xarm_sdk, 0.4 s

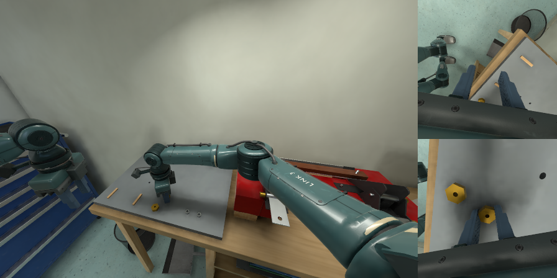R 509 43 30, 0 0 -100, 100 4 0, 25. L 472 273 160, -1 1 -100, 99 -10 -1, 40. Base. Head -15 31. Camera 116 -24 516, 83 -23 -52, -27 -96 0
right.set_servo_cartesian([508.6, 43.5, 30.4, 179.9, -0.1, 92.3])
right.set_gripper_position(192)
left.set_servo_cartesian([472.0, 272.9, 159.9, -179.6, -0.7, 84.2])
left.set_gripper_position(313)
base.move(0.0, 0.0, 0.0)
head.move(-15.4, 31.0)

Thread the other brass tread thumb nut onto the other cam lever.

right.set_servo_cartesian([508.4, 43.3, 40.4, 179.8, -0.2, 92.3])
right.set_gripper_position(0)
left.set_servo_cartesian([472.0, 273.0, 159.8, -179.6, -0.6, 84.2])
base.move(-0.1, 0.0, 0.0)
